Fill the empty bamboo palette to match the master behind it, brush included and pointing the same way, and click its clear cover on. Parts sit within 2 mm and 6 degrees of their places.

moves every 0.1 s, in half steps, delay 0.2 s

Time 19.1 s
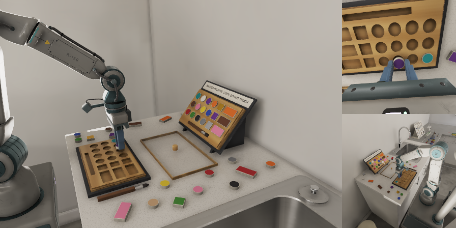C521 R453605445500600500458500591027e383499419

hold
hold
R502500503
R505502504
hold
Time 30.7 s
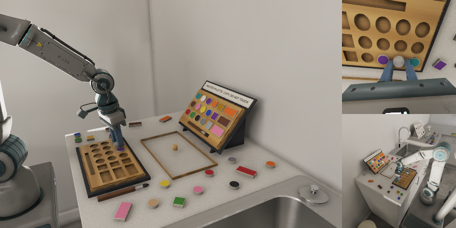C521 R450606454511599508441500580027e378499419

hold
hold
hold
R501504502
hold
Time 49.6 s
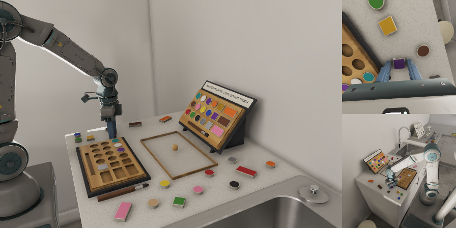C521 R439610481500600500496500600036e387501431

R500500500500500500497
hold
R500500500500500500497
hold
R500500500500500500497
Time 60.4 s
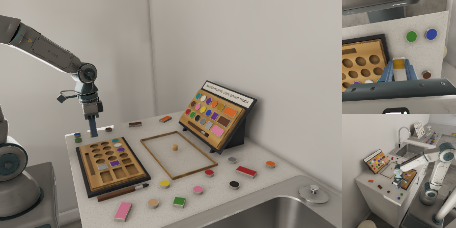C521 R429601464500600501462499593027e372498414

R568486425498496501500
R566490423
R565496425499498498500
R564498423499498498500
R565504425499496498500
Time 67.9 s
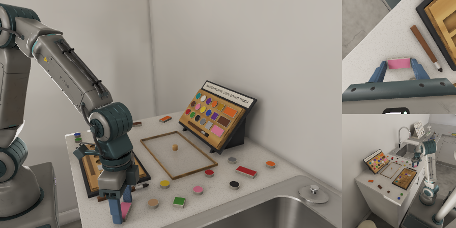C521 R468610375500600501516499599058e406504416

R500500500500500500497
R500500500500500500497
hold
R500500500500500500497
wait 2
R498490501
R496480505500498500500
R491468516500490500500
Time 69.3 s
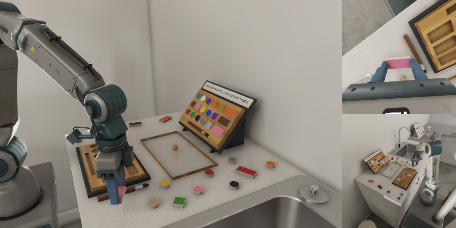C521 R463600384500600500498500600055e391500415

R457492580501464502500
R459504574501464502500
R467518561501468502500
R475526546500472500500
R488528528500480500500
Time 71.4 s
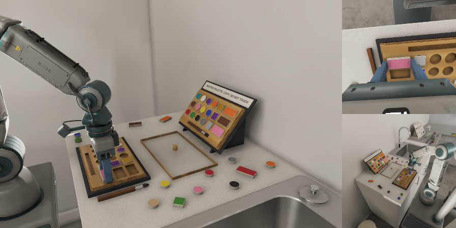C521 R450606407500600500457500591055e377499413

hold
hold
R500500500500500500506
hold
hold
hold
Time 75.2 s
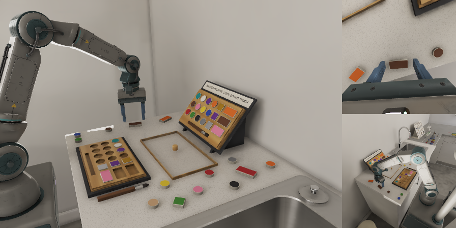C521 R457604503500600499401500483068e400508448

hold
R501502502
R500500500
hold
hold
R500508500
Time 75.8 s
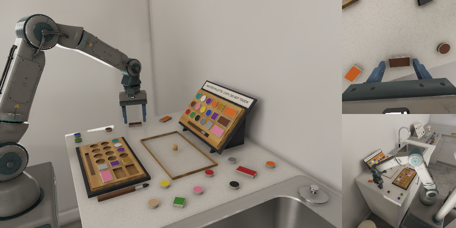C521 R458607505500600499401500484068e402510450

R498514501
R498516501
R498510501
hold
hold
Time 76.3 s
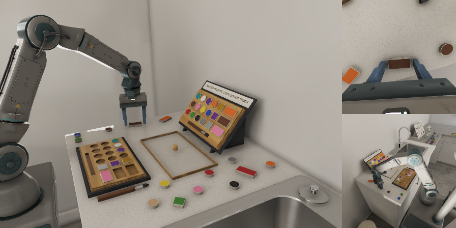C521 R457610506500600499401500484068e403510451

R500500500
hold
R500500500500500500497
hold
R500500500500500500497
hold
R500500500500500500497
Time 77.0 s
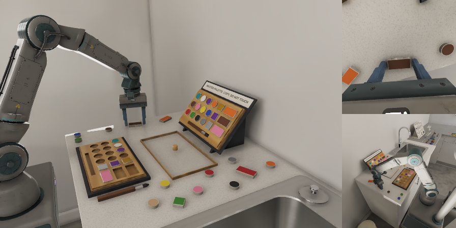C521 R457610506500600499401500484062e403510451

hold
R502500499500500500497
hold
R500500500500500500497
hold
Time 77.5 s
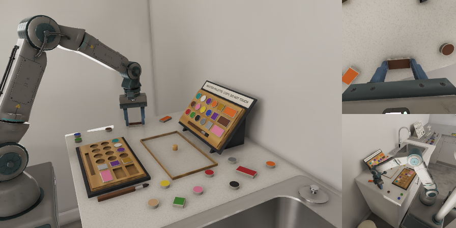C521 R458610506500600499401500484056e403510451

R500500500500500500497
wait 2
R499492498
R498484494
R499476481
R501472466
R500470450500506500500
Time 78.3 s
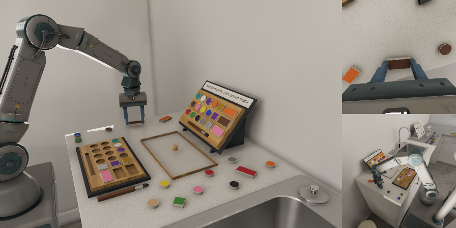C521 R457607504500600499401500484055e402509449

R499468438500514500500
R500474430500520500500
R503480426500524500500
R501486427500528500500
R501488427500530500500
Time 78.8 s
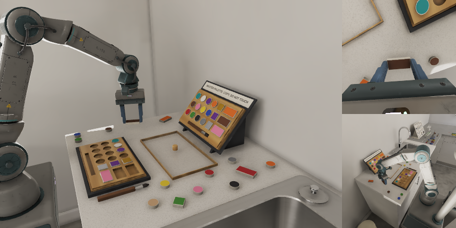C521 R458600486500600500400500499055e396504439

R501490427498532501500
R502490424498534501500
R500492425500536500500
R502492424500538500500
R500494425498538501500
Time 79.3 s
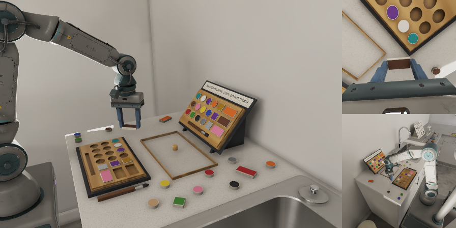C521 R458598469500600500404500526055e390501429

R500496425498536501500
R501496427500536500500
R503496426500538500500
R503498426500538500500
R500500425498536501500
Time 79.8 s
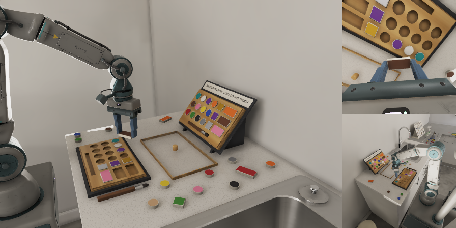C521 R458597449499600500418499557055e385499422

R500502425498534501500
R500502425500534500500
R502506424500532500500
R500508425500530500500
R499512428498528501500
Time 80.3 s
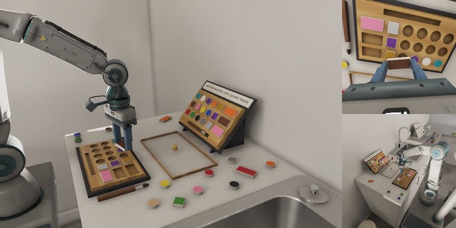C521 R459597429499600501440499580055e382499417

R499512431497526499500
R498518441499520498500
R499520452500512500500
R500520471
R501518487
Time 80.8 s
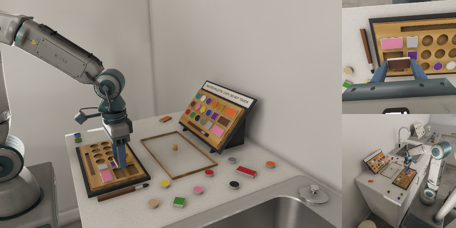C521 R459602412499600500458499591055e383499416

R499514496
R501510497
hold
R500504500
hold
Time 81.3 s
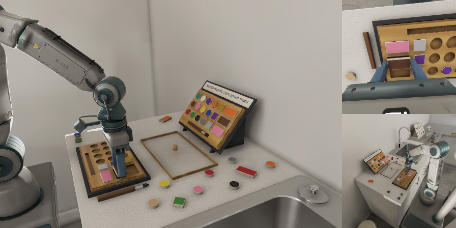C521 R459605411499600500457499590055e385499417

hold
hold
R499500498500502500500
R499502498
hold
R498504501
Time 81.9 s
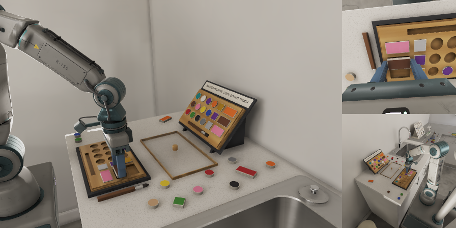C521 R459605411499600500458499591055e385499417

R498504501
R500504500
hold
R500502500
hold
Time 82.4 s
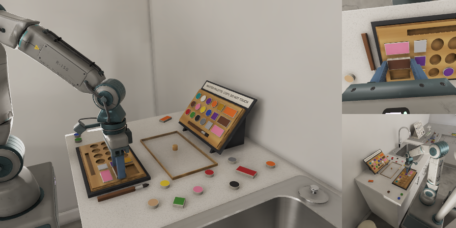C521 R458606411499600500458499591055e386499417

hold
R500500500500500500506
hold
hold
hold
hold
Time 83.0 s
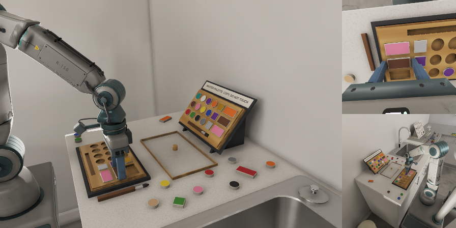C521 R458606411499600500458499591061e386499417

hold
R502490503
R502482511
R509474530499506498500
R515472550500514500500
R523472569500520500500
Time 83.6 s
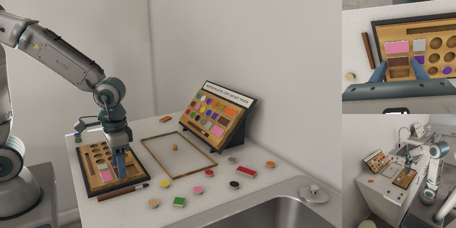C521 R459604413499600500459500591061e384499417

R526476584500524500500
R528482595500528500500
R530486601500532500505
R530492601502534499500
R529494599502536499500
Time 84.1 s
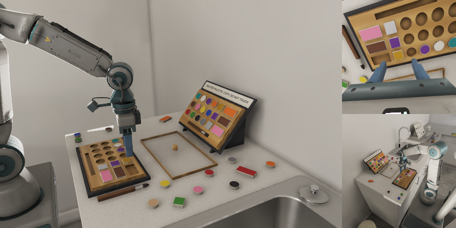C521 R466597436499600499482500598066e388500422

R529496596502536499500
R532498597500536500500
R531498600500538500500e537520557
R533500601502538499500
R533500601502538499500
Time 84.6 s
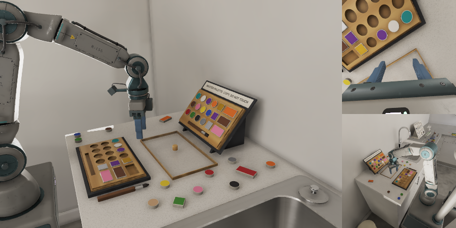C521 R473596459500600500511500599066e398504434

R533502598502536499500
R530504598500536500500
R526506596500534500504
R528510597502532499500
R530514598502530499500
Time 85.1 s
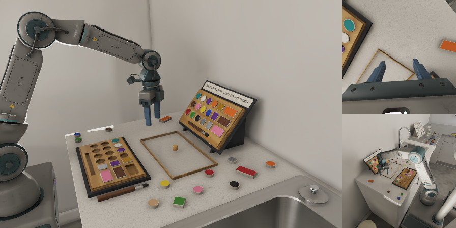C521 R481597488500600499546501589068e407512450

R530518598502526499497
R530524593502522499500
R524528578502514499500
R520532561
R511530538
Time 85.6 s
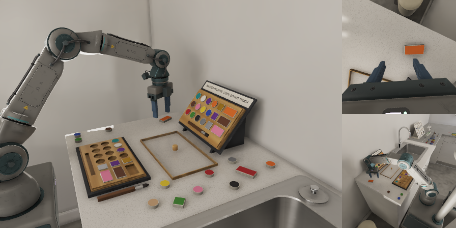C521 R488602512500600500565500576067e416525466

R507524517
R502514506
hold
hold
hold
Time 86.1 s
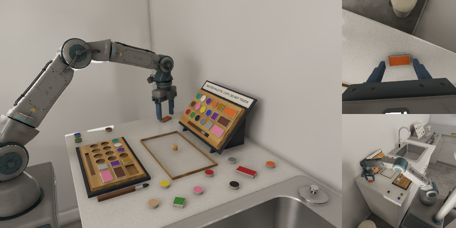C521 R490607518500600501565499576067e419530470

R500506500
R500512500
R500514500
R500508500
R500504500
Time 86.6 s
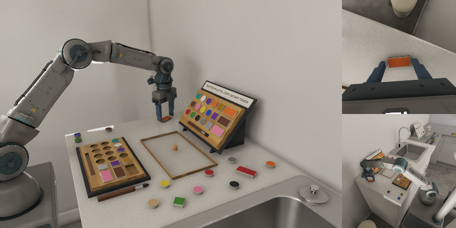C521 R490609518500600501565499576067e419530470

hold
hold
hold
R500498500500500500497
hold
R500500500500500500497
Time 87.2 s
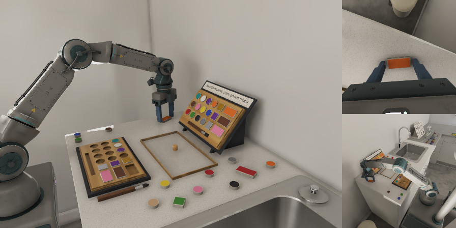C521 R490610518500600501565499576065e419530470

hold
R500500500500500500497
hold
R499500498500500500497
hold
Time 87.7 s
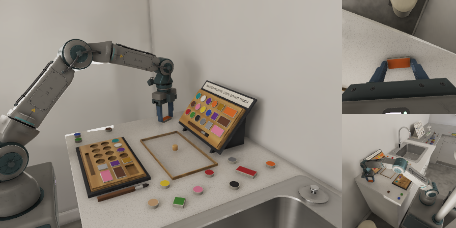C521 R490610518500600501565499576058e419530470

R500500500500500500497
hold
hold
hold
R498492497500500500497
